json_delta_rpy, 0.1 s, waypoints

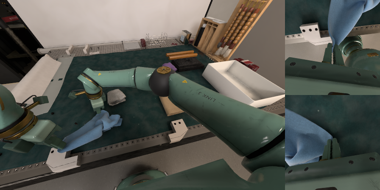R 496 159 832, -8 19 -98, 95 32 -1, 3. L 313 236 940, -13 -11 -99, -30 -94 14, 6. Base. Camera 175 -17 1289, 63 -15 -76, -22 -97 0

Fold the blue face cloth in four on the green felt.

{"right": {"position": {"x": -4.4, "y": -10.2, "z": 27.8}, "rotation": {"roll": -1.0, "pitch": 1.0, "yaw": -0.1}}, "left": {"position": {"x": 5.7, "y": -3.9, "z": 15.4}, "rotation": {"roll": -1.2, "pitch": -1.7, "yaw": -5.5}, "grip": 0.07}, "base": {"forward": 0.0, "left": 0.7, "turn_left": 0.0}}
